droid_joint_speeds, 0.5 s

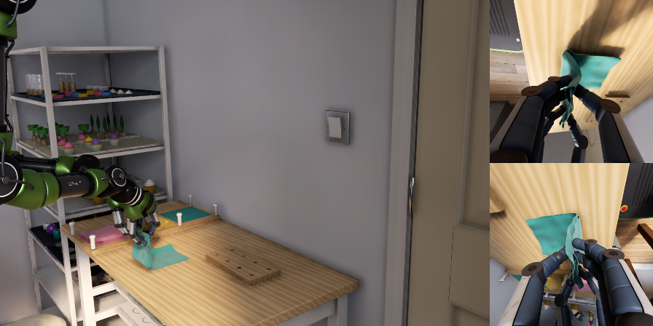R joints -25 -17 98 -24 -32 -130, 430 -59 878, 20 26 -94, -98 10 -18, 0, tips 0 -6 146, 12 10 147, -12 7 148. L joints -33 -13 95 -31 -36 -119, 431 16 875, 19 -26 -95, 98 9 17, 0, tips 0 6 146, 12 -7 147, -12 -7 148. Torso joints 793. Base. Camera -136 -1302 1383, 59 78 -21, 80 -61 -3

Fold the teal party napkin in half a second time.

[0.04, 0.11, -0.09, 0.15, -0.08, -0.16, 1.00, 0.000, 0.000, 0.000, 0.000, 0.000, 0.000, 0.000, 0.000, 0.000, 0.08, 0.09, -0.07, 0.20, -0.02, -0.22, 1.00, 0.000, 0.000, 0.000, 0.000, 0.000, 0.000, 0.000, 0.000, 0.000, 0.000, 0.000, 0.000, 0.000]
